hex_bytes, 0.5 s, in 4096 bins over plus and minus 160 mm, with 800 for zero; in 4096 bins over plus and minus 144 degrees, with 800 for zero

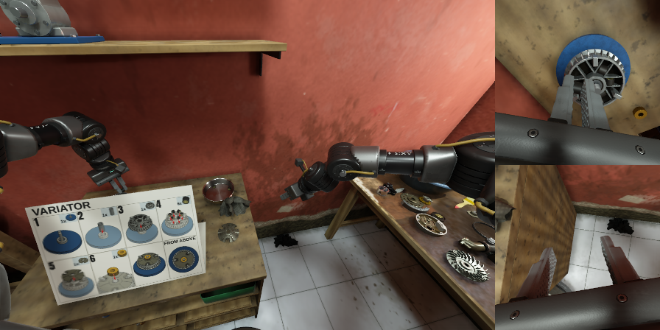R 171 519 453, -26 87 43, 86 0 51, 55. L -527 511 475, 1 100 0, -56 1 -83, 11. Base. Camera 621, 0 63 78, 100 0 0

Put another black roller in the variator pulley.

8008008008008008007FE6C292895B7FF804885FEF800800800
